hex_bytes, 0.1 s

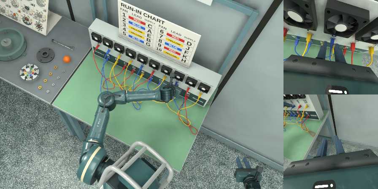R 556 1384 301, 0 53 85, 100 1 -1, 24. L 248 1428 737, 33 71 62, 88 0 -47, 24. Base. Camera 1593, 4 90 43, 100 -4 0

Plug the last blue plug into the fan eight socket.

800800800800800800C777B876B7437BB7C984DC8D800800800
